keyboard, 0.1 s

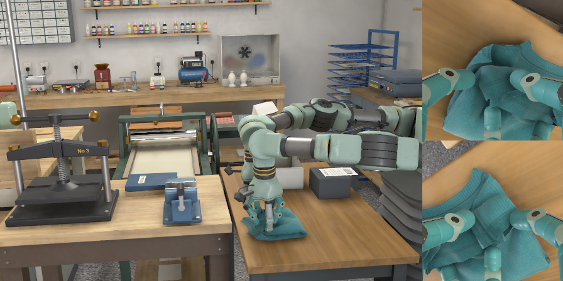R 126 575 1281, 6 99 -9, 83 0 56, 40, tips 0 -28 147, 24 14 147, -24 14 147. L 138 577 1184, 5 99 11, -90 -1 44, 40, tips 0 28 147, 24 -14 147, -24 -14 147. Base. Camera 622, -1 27 96, 100 3 0

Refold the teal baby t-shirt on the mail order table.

R> a2 r5 s1 L> a2 r4 s1 middle 1 0 -1
